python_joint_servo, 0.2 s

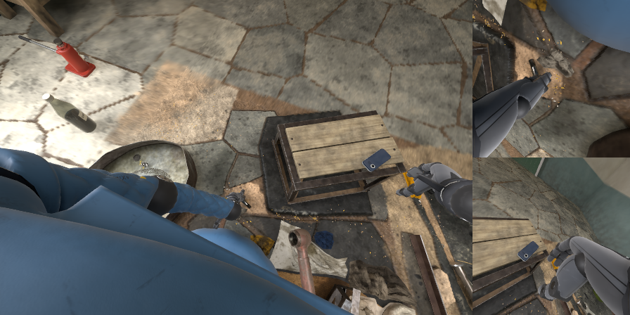R joints 109 66 -119 119 -156 64 -75, 600 -359 448, 0 0 -100, 91 -42 0, 50, tips 17 13 124, 27 80 125, 6 80 124, -13 41 66. L joints 44 0 -93 36 -9 -50 8, 414 149 84, 27 76 -59, -28 64 71, 31, tips 58 -103 74, 33 -143 96, 6 -158 91, -22 -144 97. Torso joints 5. Camera 295 22 964, 32 15 -93, 42 -91 0
right.servo_j([1.906, 1.159, -2.070, 2.079, -2.717, 1.112, -1.304])
right.gripper.move(0.050)
right.move_thumb(0.017, 0.013, 0.124)
right.move_index(0.027, 0.080, 0.125)
right.move_middle(0.006, 0.080, 0.124)
right.move_ring(-0.013, 0.041, 0.066)
left.servo_j([0.771, -0.001, -1.615, 0.634, -0.160, -0.872, 0.147])
left.gripper.move(0.031)
left.move_thumb(0.058, -0.103, 0.074)
left.move_index(0.033, -0.143, 0.096)
left.move_middle(0.006, -0.158, 0.091)
left.move_ring(-0.022, -0.144, 0.097)
torso.move(0.005)

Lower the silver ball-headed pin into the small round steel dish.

right.move_thumb(0.017, 0.014, 0.124)
right.move_index(0.026, 0.080, 0.125)
right.move_middle(0.006, 0.079, 0.124)
left.servo_j([0.763, 0.003, -1.600, 0.641, -0.151, -0.897, 0.163])
left.gripper.move(0.030)
left.move_index(0.033, -0.142, 0.097)
left.move_middle(0.006, -0.156, 0.095)
